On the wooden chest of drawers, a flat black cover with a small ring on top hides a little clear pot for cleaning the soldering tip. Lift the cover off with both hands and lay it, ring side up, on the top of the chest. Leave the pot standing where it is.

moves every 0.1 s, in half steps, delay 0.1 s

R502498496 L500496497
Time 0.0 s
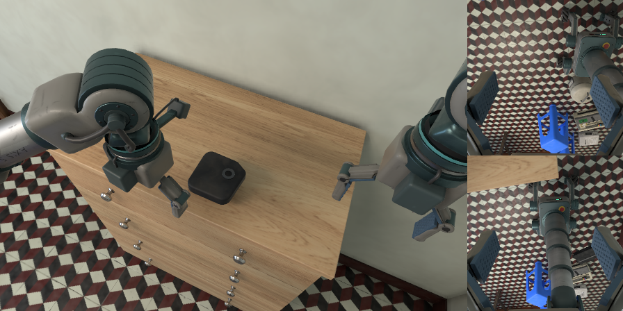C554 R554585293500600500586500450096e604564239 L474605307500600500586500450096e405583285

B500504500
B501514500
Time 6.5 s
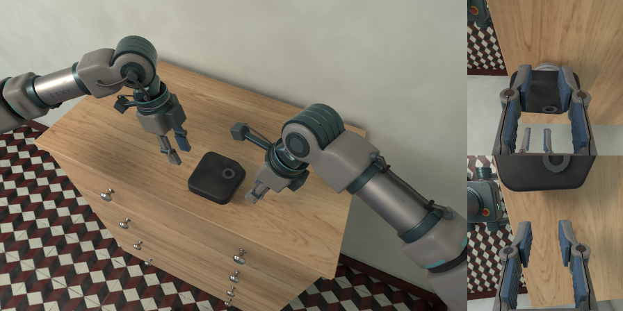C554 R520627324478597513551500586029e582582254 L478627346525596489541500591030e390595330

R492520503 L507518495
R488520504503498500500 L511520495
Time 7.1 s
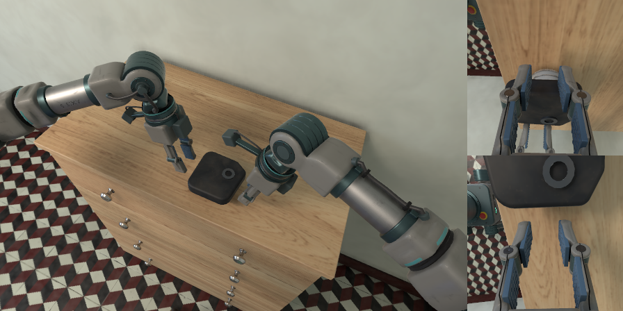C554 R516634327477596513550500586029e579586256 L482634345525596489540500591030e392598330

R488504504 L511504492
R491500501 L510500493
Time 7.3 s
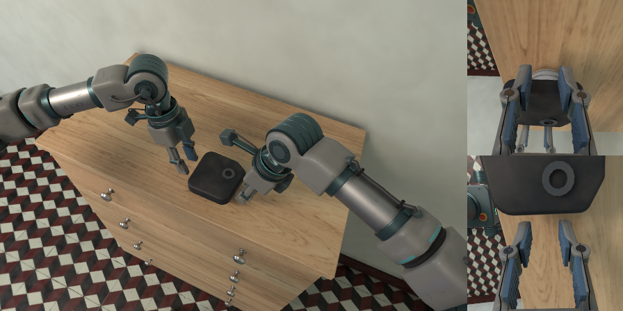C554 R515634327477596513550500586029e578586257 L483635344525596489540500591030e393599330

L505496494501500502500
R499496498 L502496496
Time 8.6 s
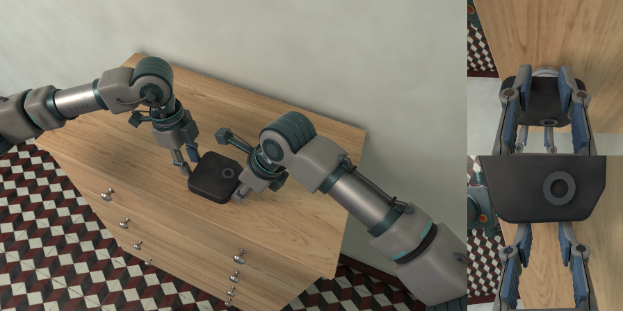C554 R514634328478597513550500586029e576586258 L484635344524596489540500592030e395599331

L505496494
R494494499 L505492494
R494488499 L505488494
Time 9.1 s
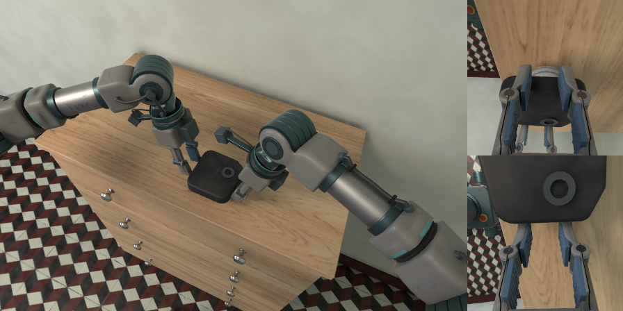C554 R514633328478597513550500586029e576585259 L484633344524597489540500592030e395598331

R496476498 L504476492
R496474498 L505476494
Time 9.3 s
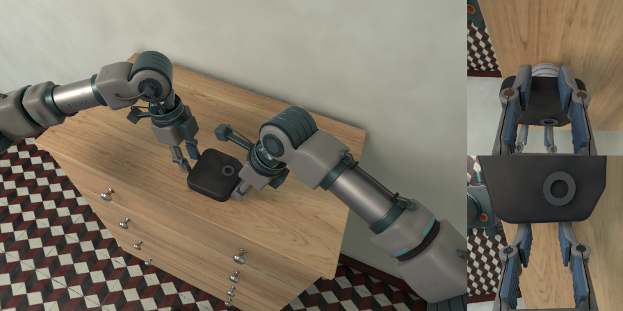C554 R514630328478597513550500586029e576584259 L484630344524597490540500592030e395598331

R496474498e500484503 L505476494
R496478498 L505478494
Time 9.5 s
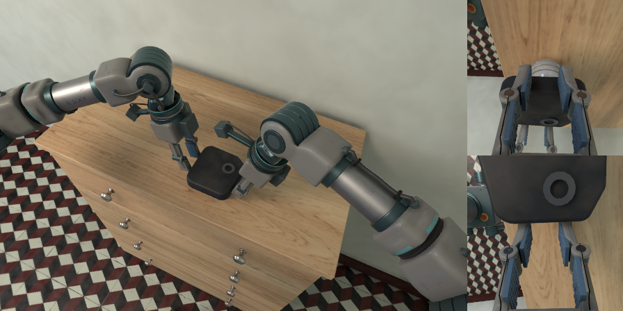C554 R514629328478597513550500586029e577582259 L484629344524597490540500592030e396597332

R496480498 L505482494
R496484498 L505486494
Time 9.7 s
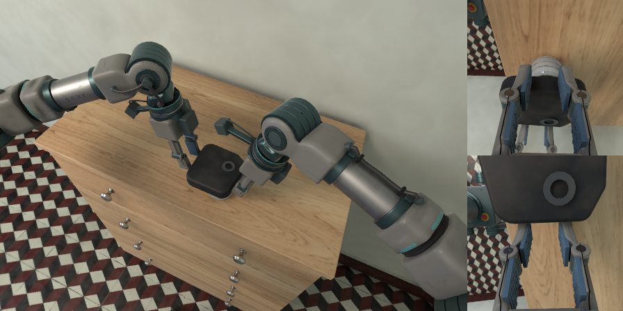C554 R514627328478597513550500586029e577581259 L484627344524597489540500592030e396596332

R496488498 L505488494
hold
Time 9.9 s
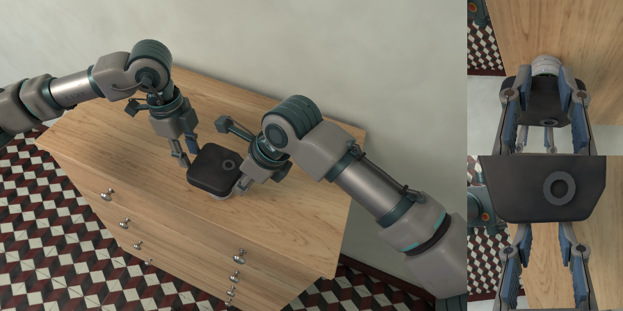C554 R514626328478597513550500586029e577581259 L484626344524597490540500592030e396596332

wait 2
R497496500 L507496495
R498496501 L509496496
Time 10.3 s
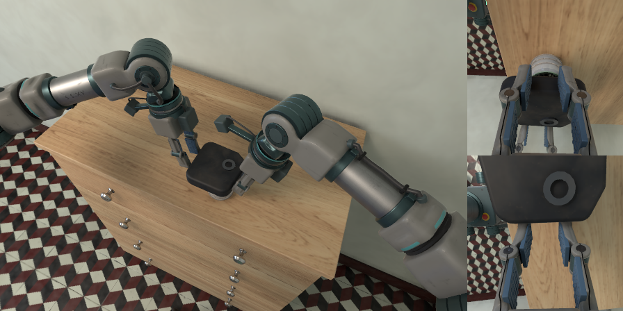C554 R514626328478597513550500586029e577581259 L484626344524597489540500592030e396596332

R501494504 L512496499
R505494507 L514494502
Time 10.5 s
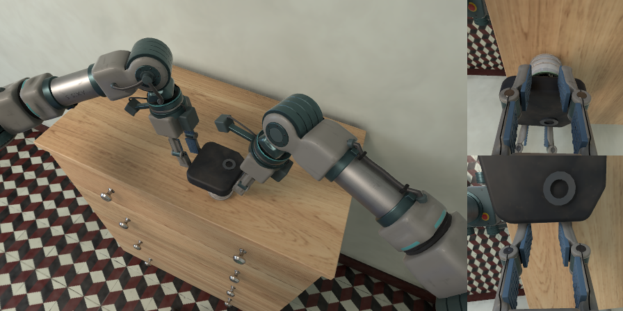C554 R514626329478597513550500586029e577581259 L484626344524597489540500592030e397596332

R509494509 L518494505
R511496512 L522496507
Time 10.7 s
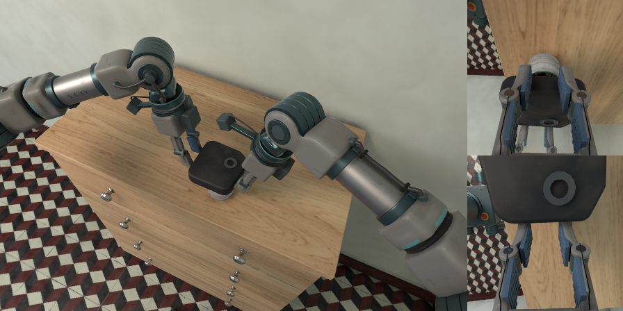C554 R516626330478597513550500586029e577581259 L485626346524597489540500592030e399596333

R514496517 L524496510
R515494519 L526494513
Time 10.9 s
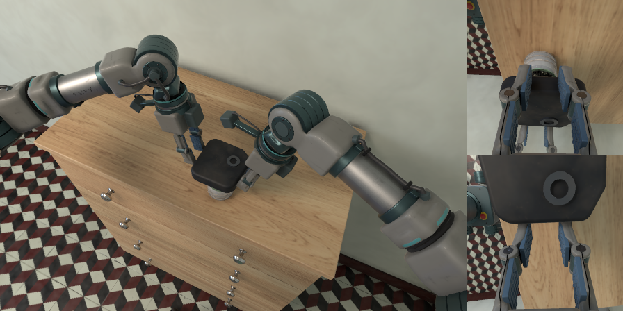C554 R518626332478597513550500586029e576581259 L488626348524597489540500592030e401596333

R519492521 L530494515
R522494521 L531496517
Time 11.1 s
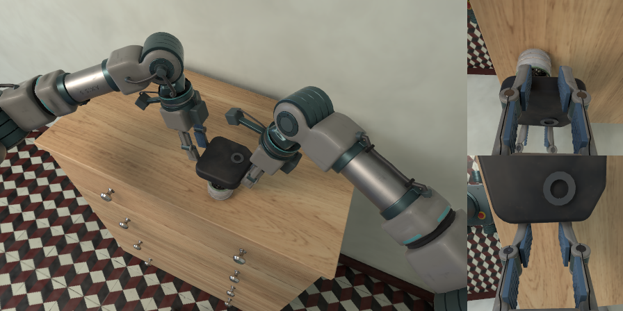C554 R520626334478597513550500586029e576580260 L490626349524597489540500592030e404595334

R522496524 L534496520
R524496527 L535496522
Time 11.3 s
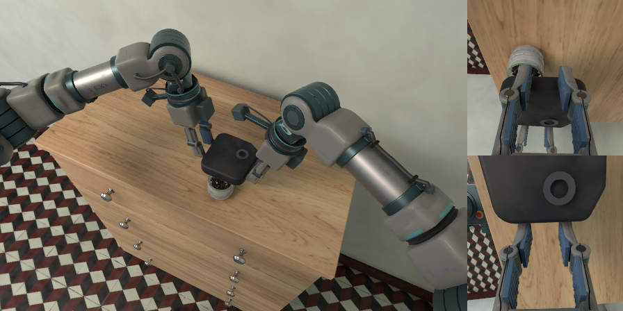C554 R523626336478597513550500586029e575580260 L493626352524597489540500591030e407595335

R527498528 L538498523
R527500528 L538500523
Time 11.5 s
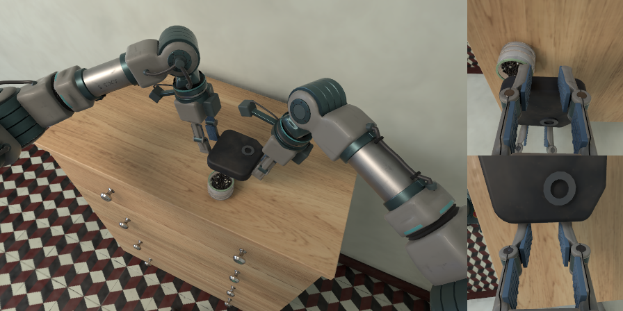C554 R526626339478597513550500586029e574580261 L496626355524597489540501591030e412595336

R526502526 L537502521
R523506523 L533506519
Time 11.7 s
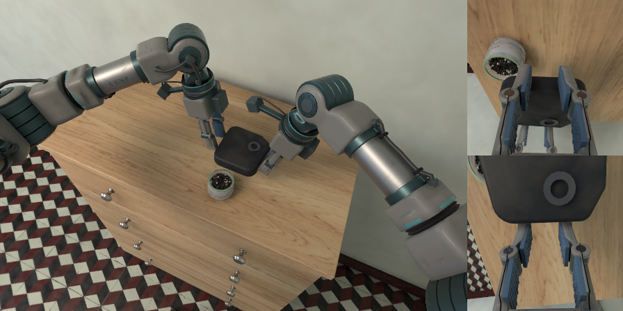C554 R530626343478597513550500586029e573580262 L500626358524597489540501592030e416594336

R520510522 L530510515
R517512520 L527512515
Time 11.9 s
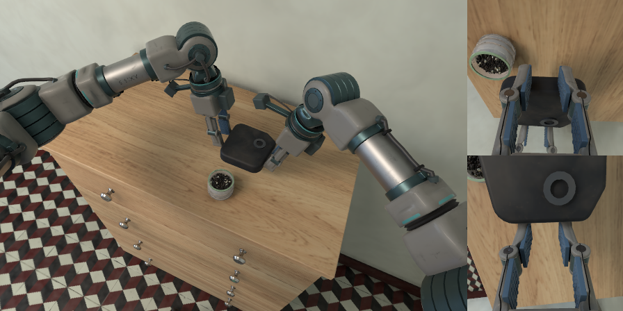C554 R533628345478597513550500586029e572581263 L503628361524597489540501592030e419594336

R514516517 L526516513
R512518514 L524520510
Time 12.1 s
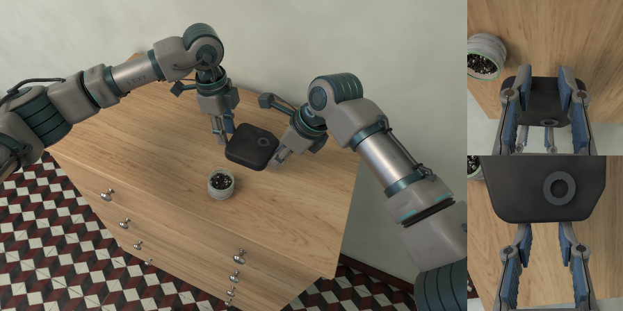C554 R535629348478597513550500586029e571582264 L505630363524597489540501592030e422595336

R508522511 L521522505
R507524510 L517522503
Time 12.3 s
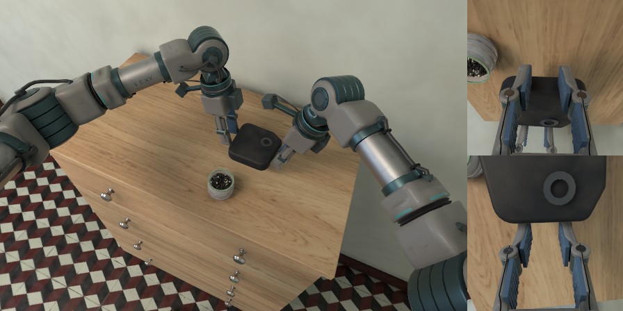C554 R537633350478597513550500586029e570583264 L507633365524597489540501592030e424595336

R503524508 L516524501
R502524506 L512526499
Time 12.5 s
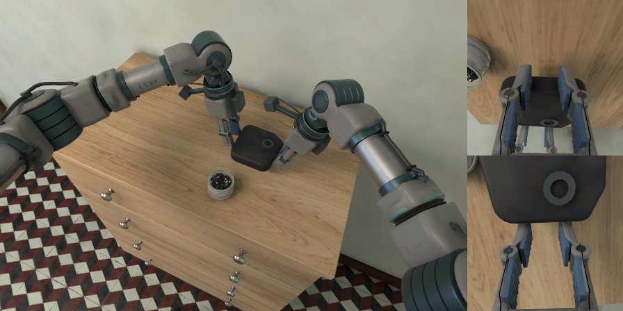C554 R538636351478597513550500586029e569584265 L508636366524597489540500592030e425596335

R500524503e487508506 L509524496
R497522500 L508522494
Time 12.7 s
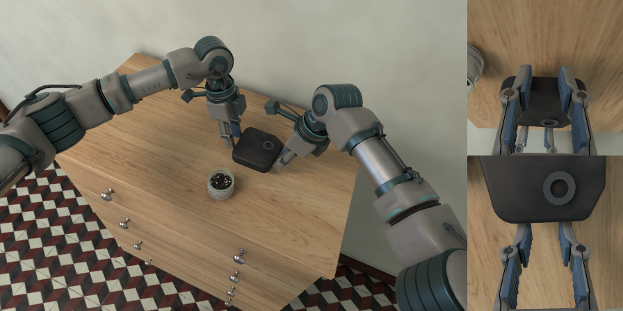C554 R539638351478597513550500586029e568585265 L509639367524597489540500592030e425597335

R497518500 L508520494
R497518500 L505518494
